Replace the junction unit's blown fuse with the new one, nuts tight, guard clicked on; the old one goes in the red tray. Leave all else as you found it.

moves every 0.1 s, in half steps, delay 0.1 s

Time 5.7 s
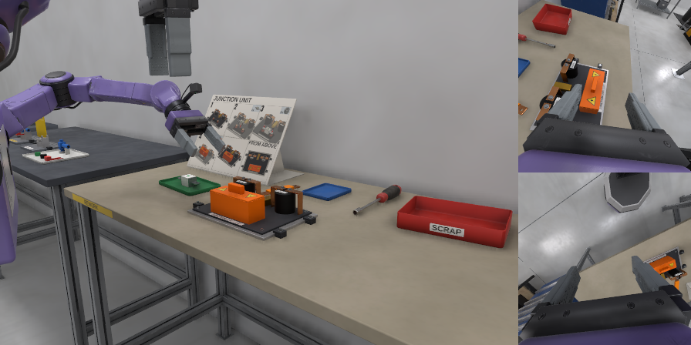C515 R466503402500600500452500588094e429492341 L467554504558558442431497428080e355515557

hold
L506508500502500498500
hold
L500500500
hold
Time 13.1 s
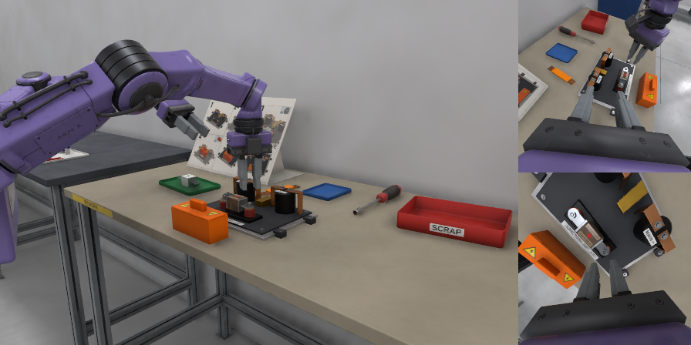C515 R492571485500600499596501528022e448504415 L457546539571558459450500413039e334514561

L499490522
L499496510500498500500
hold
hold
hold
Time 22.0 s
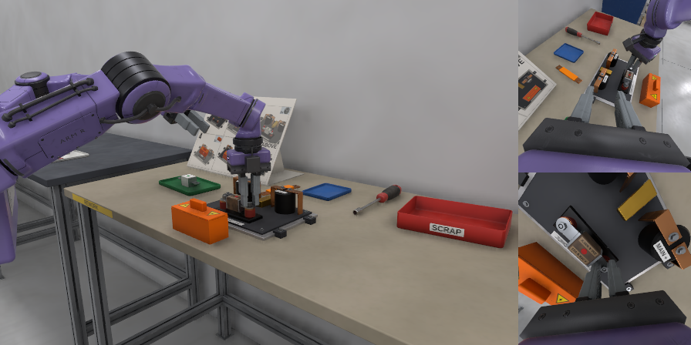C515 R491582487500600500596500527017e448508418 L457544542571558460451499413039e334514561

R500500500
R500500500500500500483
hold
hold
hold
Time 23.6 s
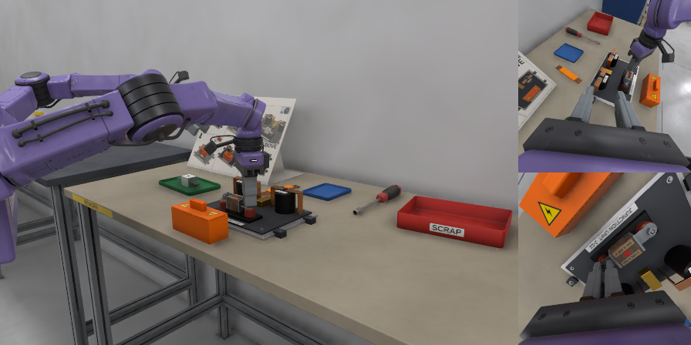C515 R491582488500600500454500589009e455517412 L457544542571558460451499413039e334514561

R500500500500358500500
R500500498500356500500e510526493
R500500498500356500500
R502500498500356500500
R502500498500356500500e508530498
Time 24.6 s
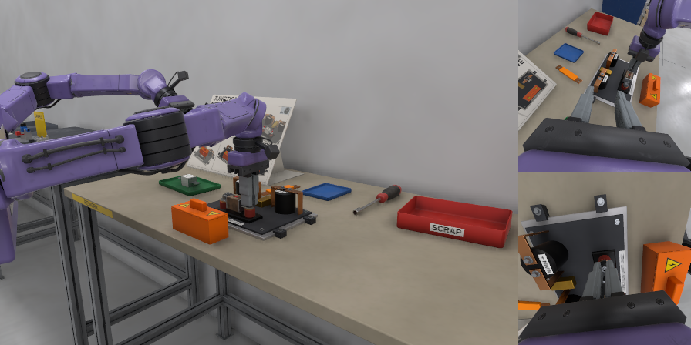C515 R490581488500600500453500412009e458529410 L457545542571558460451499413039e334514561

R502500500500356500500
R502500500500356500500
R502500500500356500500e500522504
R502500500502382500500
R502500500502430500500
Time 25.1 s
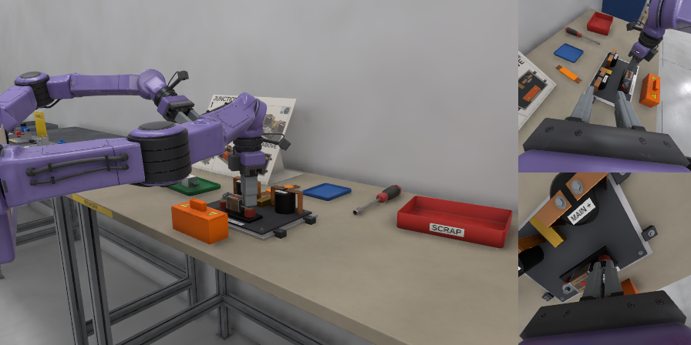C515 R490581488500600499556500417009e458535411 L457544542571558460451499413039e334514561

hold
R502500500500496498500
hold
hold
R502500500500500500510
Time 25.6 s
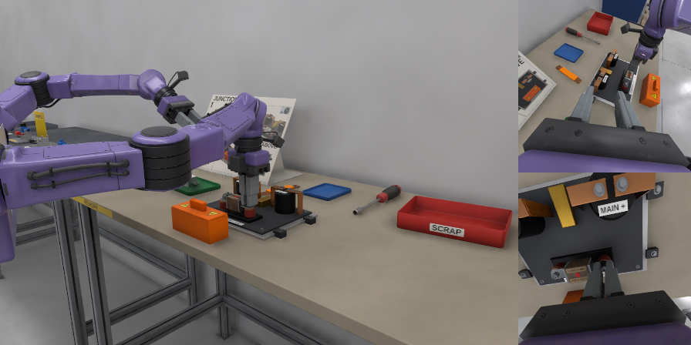C515 R490581487500600500572500431009e458535410 L457544542571558460451499413039e334514561

R502500500500500500508
hold
hold
R498498500500528500500
R500500500500574500500e500494500
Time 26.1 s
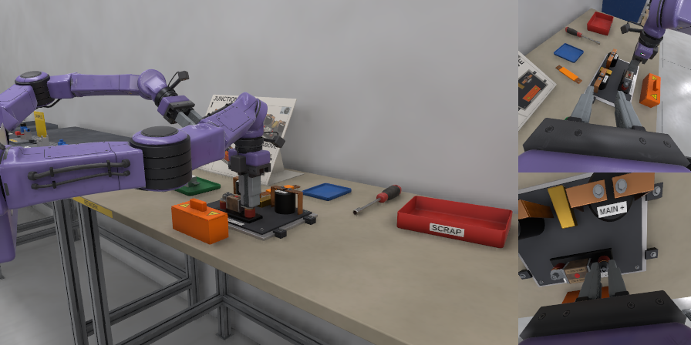C515 R491581488500600500570500429017e458535410 L457544542571558460451499413039e334514561

R500500500500616500500
R500500500500636500500
R500498500500642500500e500474502
R500498500500644500500
R500500500500644500500
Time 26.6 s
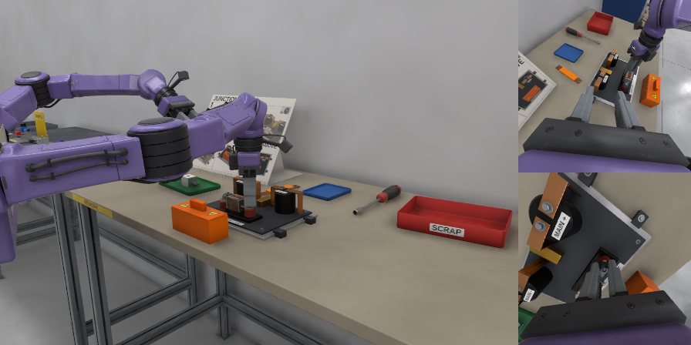C515 R491581488500600500481500402017e458530410 L457544542571558460451499413039e334514561

R500498500500644500500e496472500
R500500500500644500500
R498500500500644500500e496478504
R500498500500642500500
R500500498500642502500e494476504
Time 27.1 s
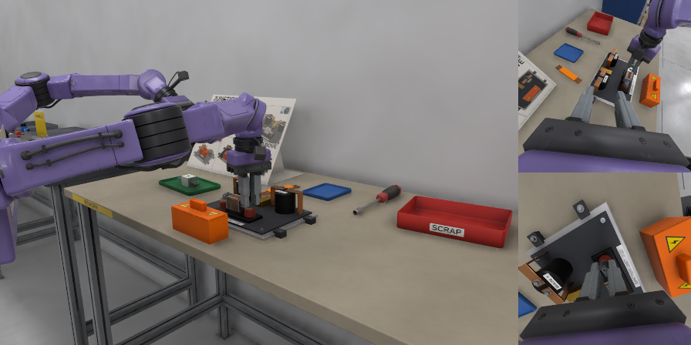C515 R491581488500600500402500482017e457524410 L457544542571558460451499413039e334514561

R500500498500644502500
R500500500500644500500e492476506
R500498500500644500500
R500498500500642500500
R500498498500642500500e490474507
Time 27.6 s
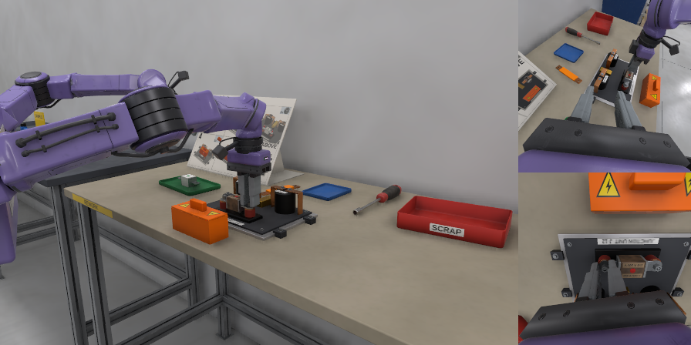C515 R491581488500600500431500572017e455518412 L457544542571558460451499413039e334514561

R500500500500644500500
R500500500500644500500
R500498500500644500500e485476511
R500498500500642500500
R498500500500642500500
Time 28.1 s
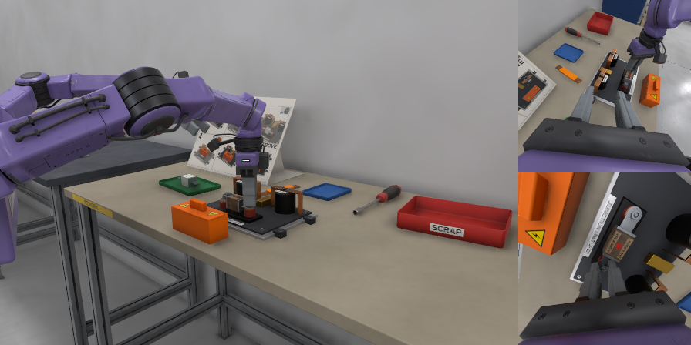C515 R491581488500600500532500595017e452513414 L457545542571558460451499413039e334514561

R500500500500644500500e483478513
R500500500500644500500
R500500500500618500500
R500500498500570500500
R500498500
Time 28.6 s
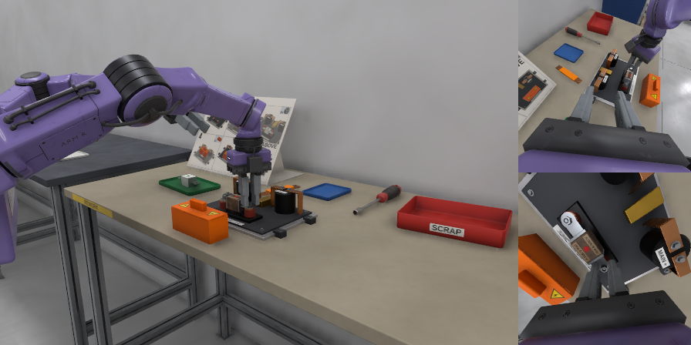C515 R491581488500600500596500530017e448508418 L457544542571558460451499413039e334514561

hold
hold
hold
R500500500500500500483
hold
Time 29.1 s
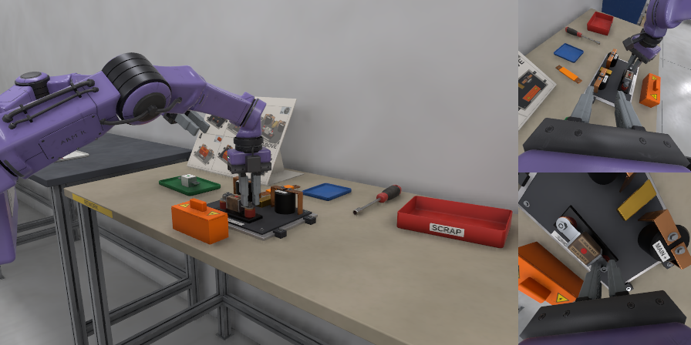C515 R490581488500600500596500528009e448508418 L457544542571558460451499413039e334514561

hold
hold
R502500500500474498500
R502500500500428498500e513512489
R502500500500384500500
R502500500500362500500
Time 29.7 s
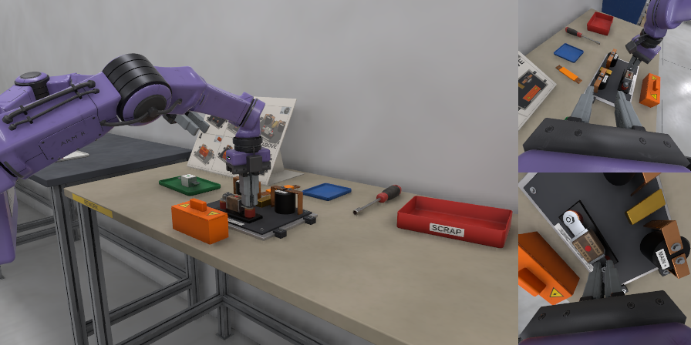C515 R490581488500600500581500558009e450510416 L457544542571558460451499413039e334514561

R502500500500358502500e519528483
R502500500502356500500
R502500500502356500500
R502500500502356500500e517526487
R502500500500358500500
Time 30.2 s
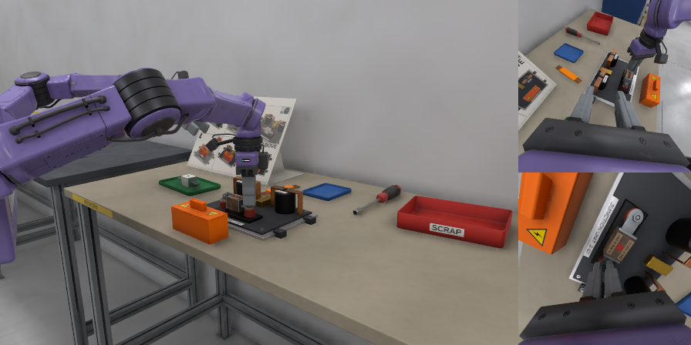C515 R490581488500600500485500599009e454515413 L457544542571558460451499413039e334514561

R502500500500358500500
R502500500500358500500e512530493
R502500500500356500500
R502500500500356500500
R502500500500356500500e508528496
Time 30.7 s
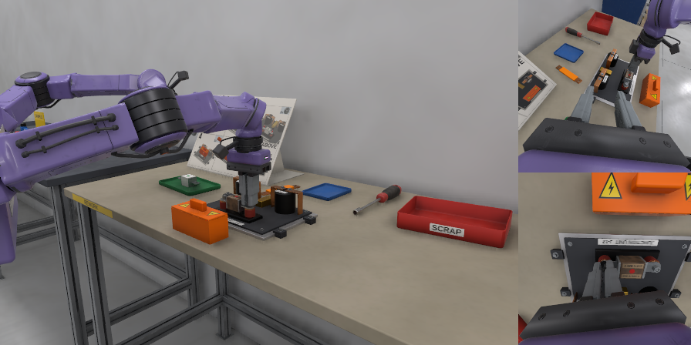C515 R490581488500600500406500533009e456521411 L457544542571558460451499413039e334514561

R502500500500358500500
R502500500500358500500e506532492
R502500500500356500500
R502500500502356500500
R502500500502356500500e506528498
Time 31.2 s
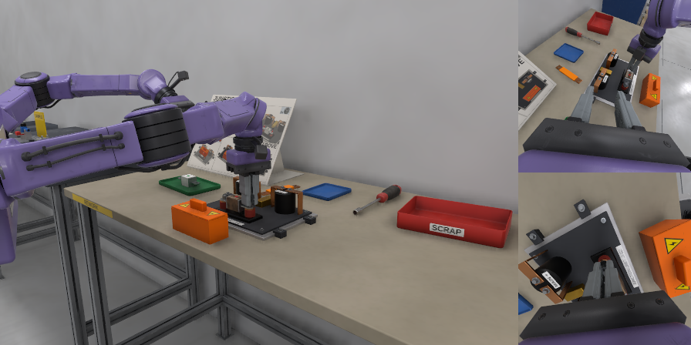C515 R491581488500600500435499424009e458527411 L457544542571558460451499413039e334514561

R502500500502358500500
R502500500500358500500e502530498
R502500500500356500500
R502500500500356500500e500528500
R502500500502356500500
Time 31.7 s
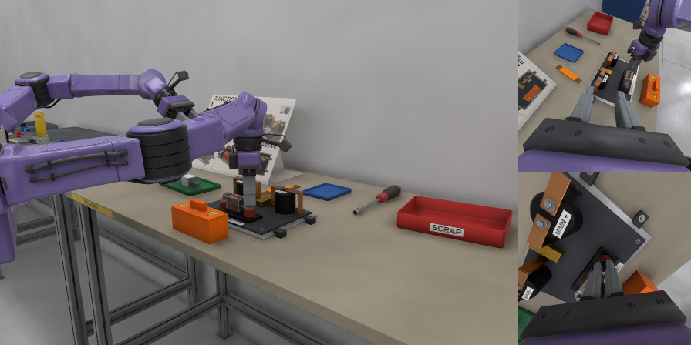C515 R491581488500600499527499404009e458533411 L457544542571558460451499413039e334514561

R502500500502384500500
R502500500502430500500
R502500500500472498500
hold
hold
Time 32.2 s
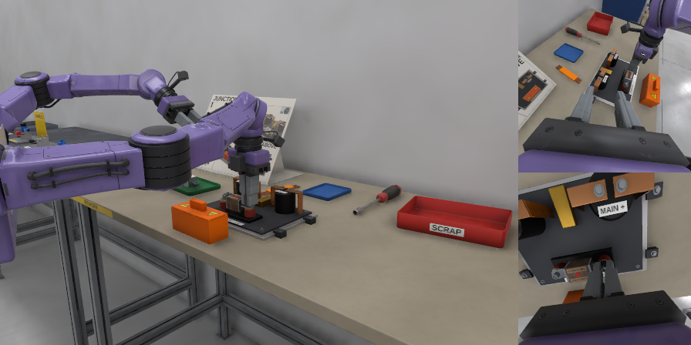C515 R491581488500600500572500431009e458535411 L457544542571558460451499413039e334514561

R502500500500502500510
R502500500500502500508
hold
hold
R498500500500508500500
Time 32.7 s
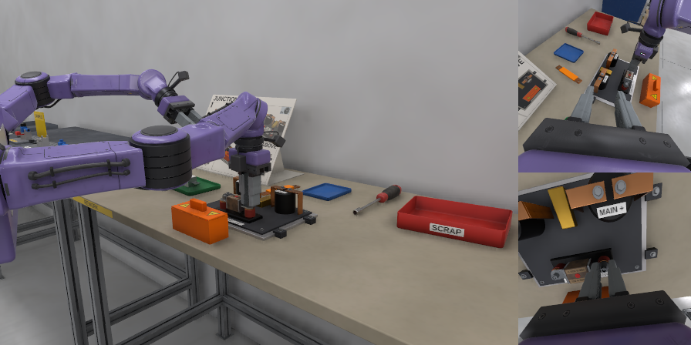C515 R491581488500600500572500430017e458535411 L457545542571558460451499413039e334514561

R498500500500548500500e500496498
R500500500500594500500
R500500500500630500500e500484500
R500498500500642500500
R500500498500644500500
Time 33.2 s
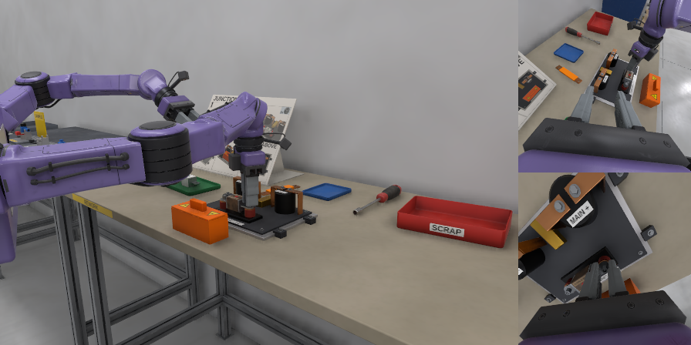C515 R491581488500600500513500401017e458532410 L457545542571558460451499413039e334514561

R500498500500644500500e498474500
R500500500500644500500
R498500500500642500500e496476500
R500498500500642500500
R498498500500642500500e496476504
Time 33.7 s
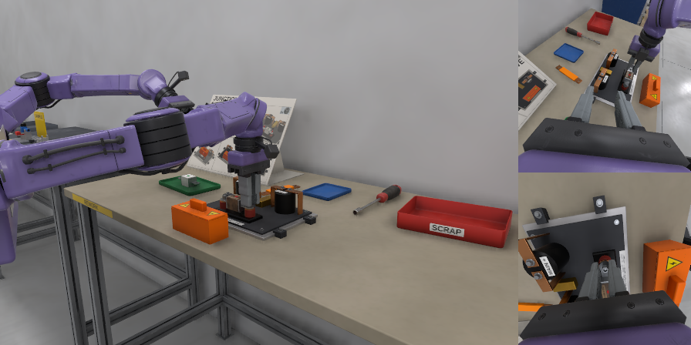C515 R491581488500600500418500442017e458526410 L457545542571558460451499413039e334514561

R500498500500644500500
R500500500500644500500
R500500498500644500500e494476506
R500500500500644502500
R500500500500644502500
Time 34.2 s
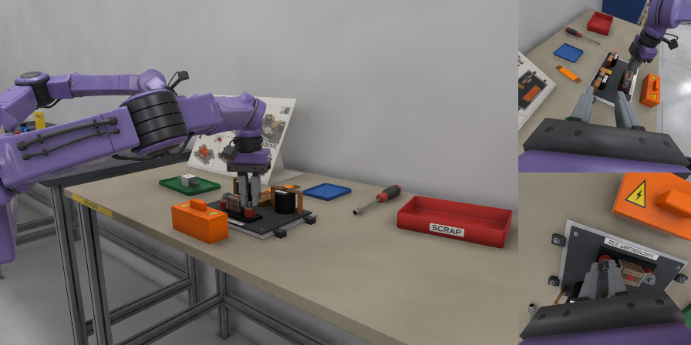C515 R491581488500600500417500555017e456520411 L457545542571558460451499413039e334514561

R500500500500644500500e490474507
R500498500500642500500
R498498500500642500500
R500500500500642500500e486474509
R500498500500644500500
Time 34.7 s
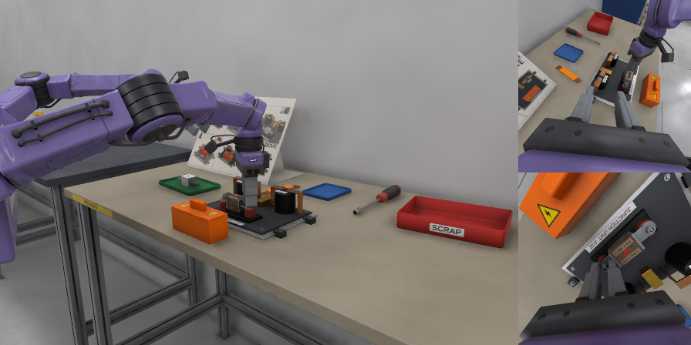C515 R491581488500600500499500600017e453514414 L457544542571558460451499413039e334514561

R500500500500644500500
R500500500500644500500e483478511
R500500500500644500500
R500498500500634500500
R500498498500594500500
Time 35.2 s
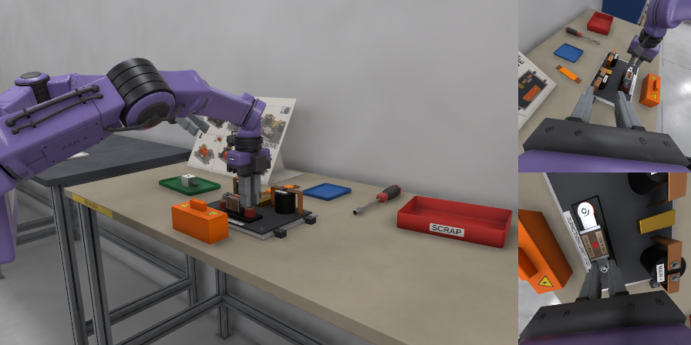C515 R491581488500600500588500547017e449509417 L457544542571558460451499413039e334514561

R500498500500548498500
hold
hold
hold
R500500500500500500483
hold
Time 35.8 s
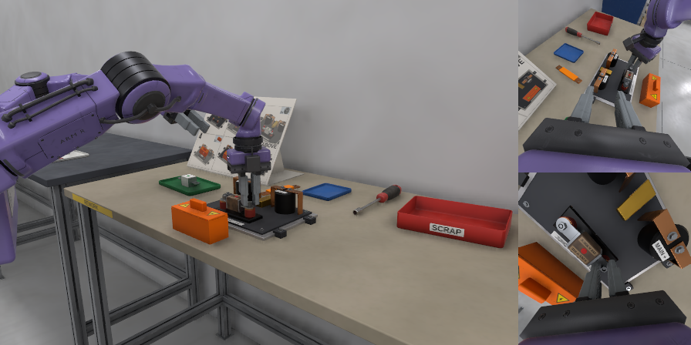C515 R491581488500600500596500527017e448508418 L457544542571558460451499413039e334514561

hold
hold
R502500500500490500500
R502500500500450500500e512512491
R502500500500404500500
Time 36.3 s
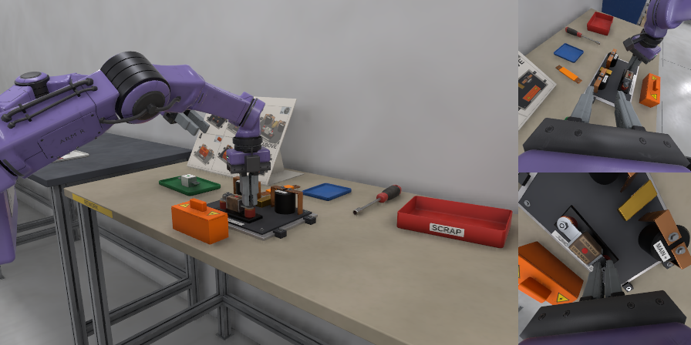C515 R490581488500600500591500542009e449508417 L457544542571558460451499413039e334514561

R502500500500370500500
R502500500500360502500e517526483
R502500500500356502500
R502500500500356502500
R502500500502356500500e519528487
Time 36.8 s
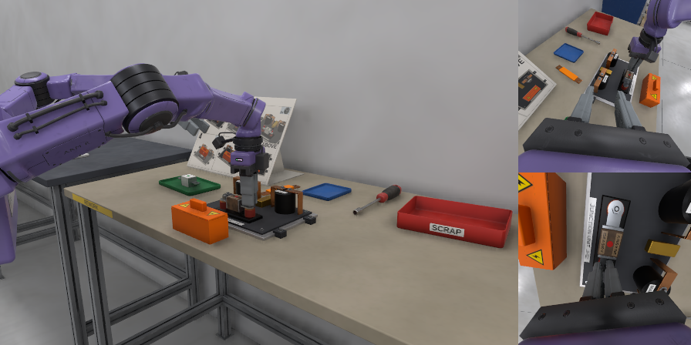C515 R490581488500600500508500600009e452513414 L457544542571558460451499413039e334514561

R502500500502356500500
R502500500502356500500
R502500500500356500500e512530491
R502500500500356500500
R502500500500356500500
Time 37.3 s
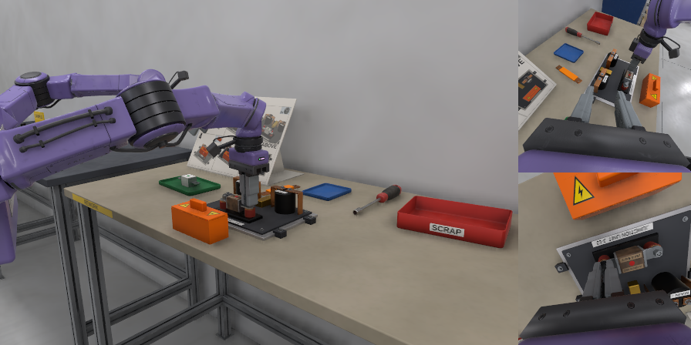C515 R490581488500600500421500562009e456519412 L457544542571558460451499413039e334514561

R502500500500356500500e508528492
R502500500500356500500
R502500500500356500500e508532494
R502500500502358500500
R502500500502358500500
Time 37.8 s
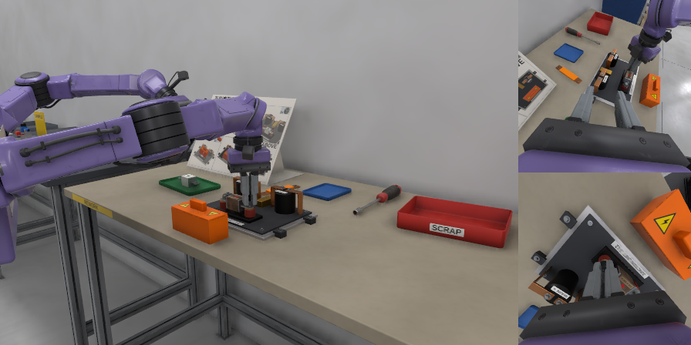C515 R491581488500600500414500449009e457525411 L457544542571558460451499413039e334514561

R502500500502358500500e506528496
R502500500500356500500
R502500500500356500500e502530498
R502500500500356498500
R502500500502356500500e502530498
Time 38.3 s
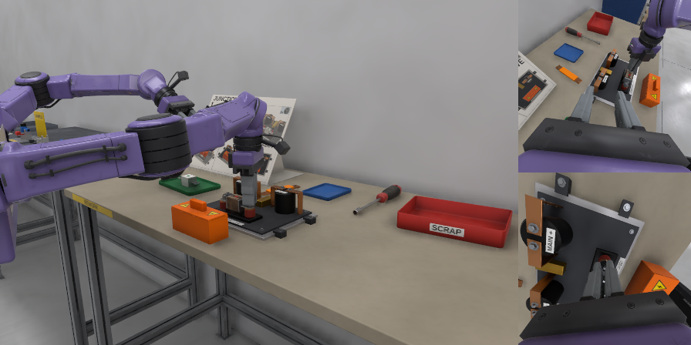C515 R491581488500600499495499400009e458531411 L457545542571558460451499413039e334514561

R502500500502356500500
R502500500500364500500
R502500500500406498500e500518502 Le500498500
R502500500500452498500
hold
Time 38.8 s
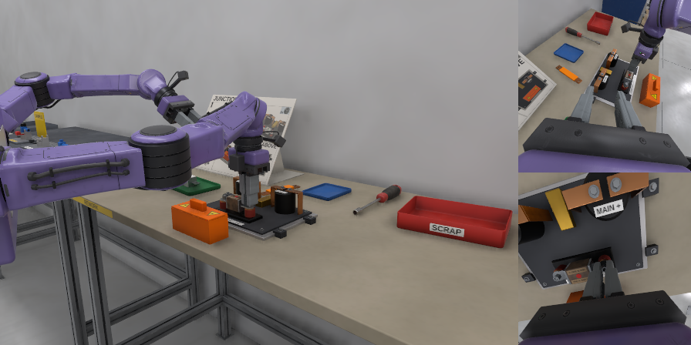C515 R491581488500600500572500430009e458536411 L457544542571558460451499413039e334514561

hold
hold
R502500500500502500510
R502500500500502500508
hold
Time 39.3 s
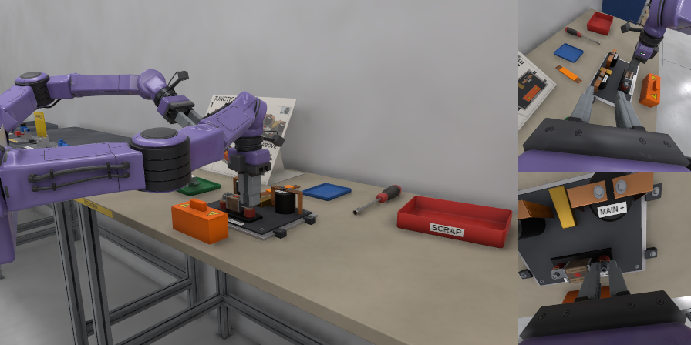C515 R491581488500600500572500431017e458536411 L457545542571558460451499413039e334514561

hold
R498500500500526500500
R498500498500572500500
R500500498500616500500e500480494
R500498500500638500500
R500500500500642500500e498478500
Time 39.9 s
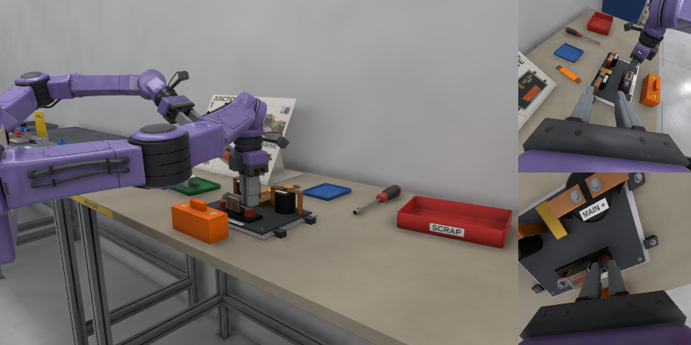C515 R491581487500600500524500403017e458533410 L457544542571558460451499413039e334514561

R500498500500642500500
R500500500500644500500e498478500
R500498500500644500500
R500500500500644500500
R500500500500642500500e496476504
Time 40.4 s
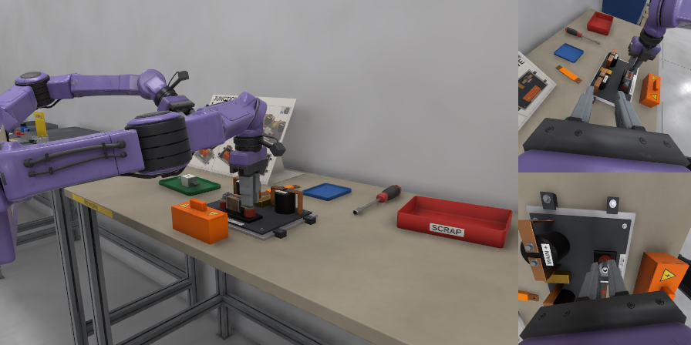C515 R491581488500600500433500426017e458527410 L457544542571558460451499413039e334514561

R500498500500644500500
R498498500500644500500
R500498500500644500500e492472504
R500500500500642500500
R500500500500642500500e492478506
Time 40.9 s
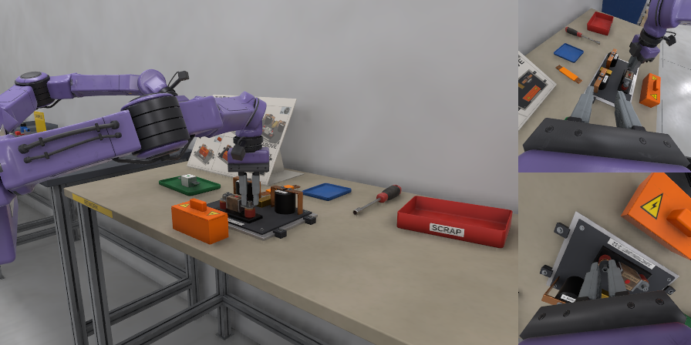C515 R491581488500600500403500526017e456521411 L457544542571558460451499413039e334514561

R500500500500644500500
R500498500500644500500
R500498498500644500500e488474507
R500498500500642500500
R500500500502642500500
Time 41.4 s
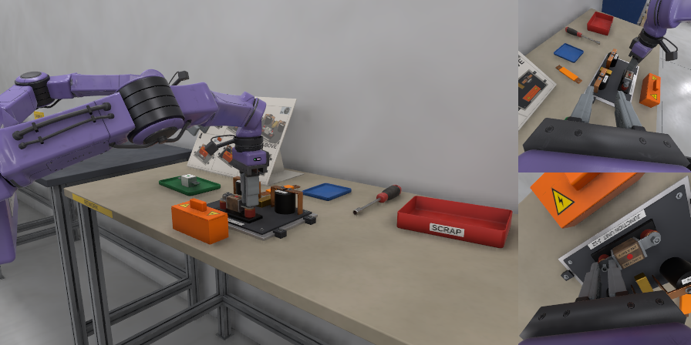C515 R491581488500600500478500598017e454515413 L457544542571558460451499413039e334514561

R500500500500644500500e486476509
R500500500500644500500
R500498500500644500500
R500500500500642500500e479476513
R500498500500618500500
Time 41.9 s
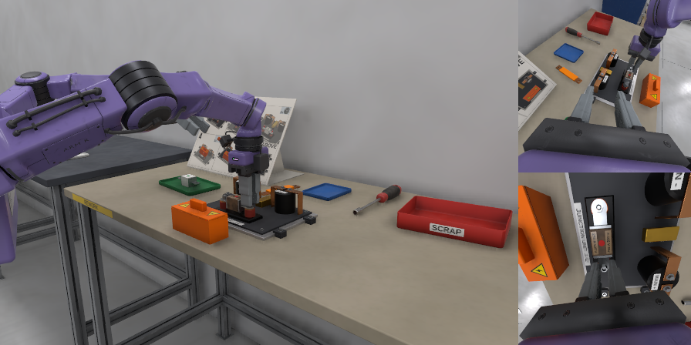C515 R491581488500600500583500556017e450509416 L457544542571558460451499413039e334514561

R498500500500570500500
hold
R500500498
R500500498500500500500
hold
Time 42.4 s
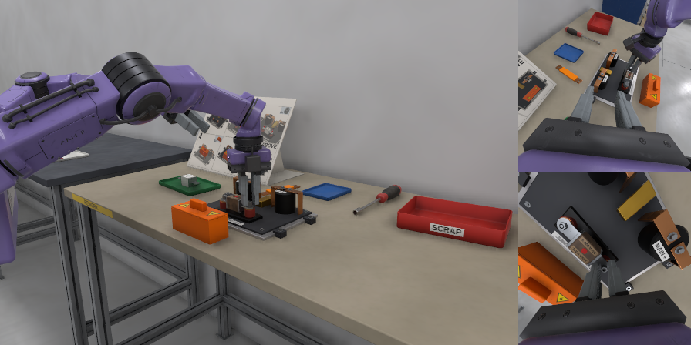C515 R491581488500600500596500528017e449508417 L457544542571558460451499413039e334514561

hold
R500500500500500500483
hold
hold
hold
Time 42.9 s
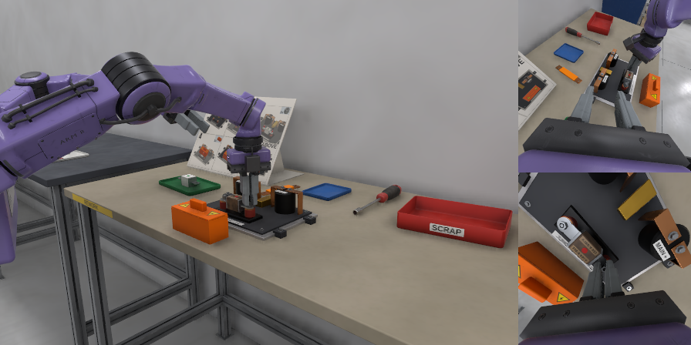C515 R491581487500600500596500527009e449508417 L457544542571558460451499413039e334514561

R502500500500474500500
R502500500500428500500e513514489
R502500500500384500500
R502500500500362500500
R502500500500356500500e519528485
R500500500502356500500
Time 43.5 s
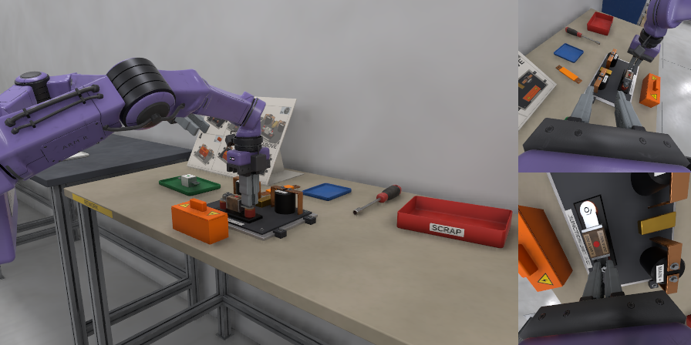C515 R491581488500600500549500587009e452512415 L457544542571558460451499413039e334514561

R500500500502358500500
R500500500500358500500e515526489
R500500500500358500500
R500500500500356500500
R500500500500356500500e512530493
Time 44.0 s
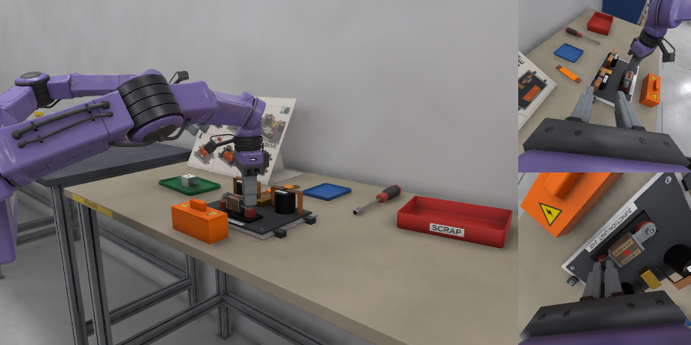C515 R491581488500600500446500584009e455517412 L457544542571558460451499413039e334514561

R500500500500356500500
R500500498500356500500
R500500498500358500500e510528495
R502500498500356500500
R502500498500358500500
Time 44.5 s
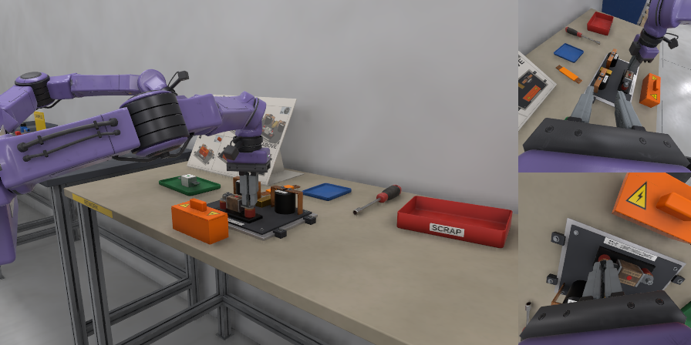C515 R491581488500600500400500501009e457523411 L457544542571558460451499413039e334514561

R502500498500356500500e506528500
R502500498500358500500
R502500498500356500500e504532496
R502500498500358498500
R502500498500356500500e502530498
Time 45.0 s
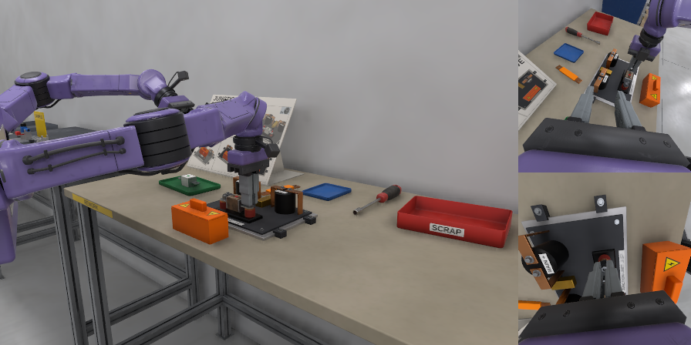C515 R490581488499600500453500412009e458529410 L457545542571558460451499413039e334514561

R502500500500356500500
R502500500500356500500
R502500500502358500500e500528498
R502500500502384500500 Le500496498
R502500500502430500500
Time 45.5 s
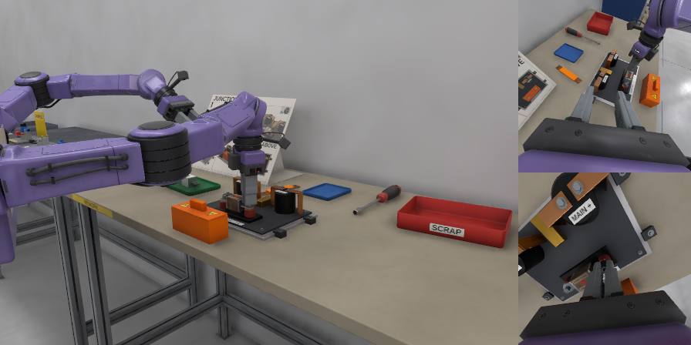C515 R490581488500600500556500417009e458535411 L457544542571558460451499413039e334515561

R502500500500472498500
hold
hold
R502500500500500500510
R502500500500500500508
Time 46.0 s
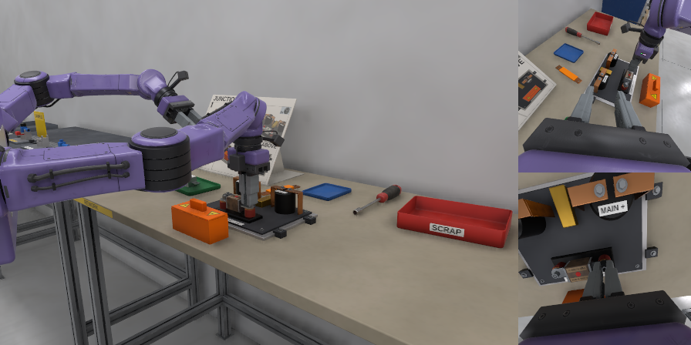C515 R491581487500600500572500431014e458535411 L457544542571558460451499413039e334514561

R500500500500508500500
R498500500500550500500
R498498500500596500500e500484498
R500498502500630500500
R500500500500642500500e500480502
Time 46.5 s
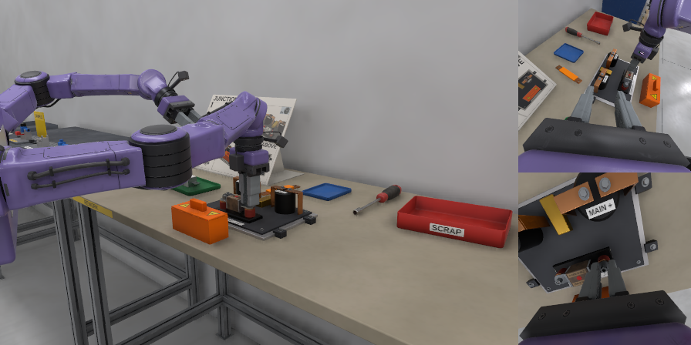C515 R491581487500600500544500410017e458533410 L457545542571558460451499413039e334514561

R500500500500644500500
R500500500500644500500
R500498500500642500500e498476502
R500498500500642500500
R500500500500644500500
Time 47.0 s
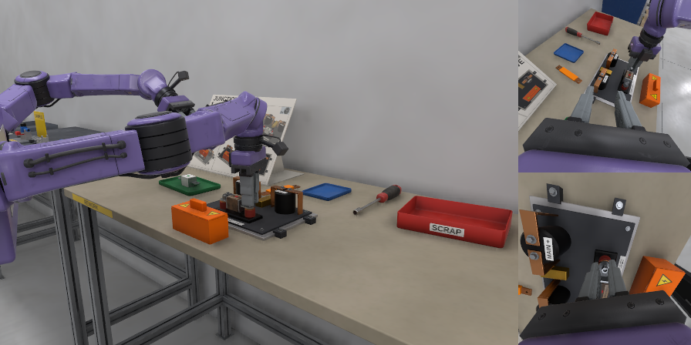C515 R491581488500600500441500419017e458528410 L457544542571558460451499413039e334514561

R500500500500644500500e494472500
R500500500500644500500
R500498500500644500500e494478504
R500500498500644500500
R498498500500644502500
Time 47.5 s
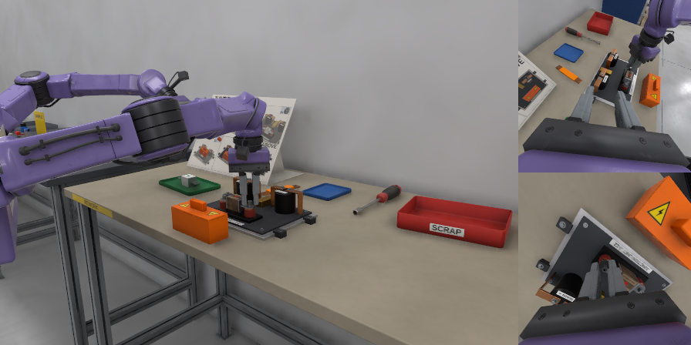C515 R491581488500600500403500526017e456522411 L457544542571558460451499413039e334514561

R498498500500642500500e492474510
R500498500500642500500
R500500500500642500500
R500500500500644500500e488476509
R500500500500644500500
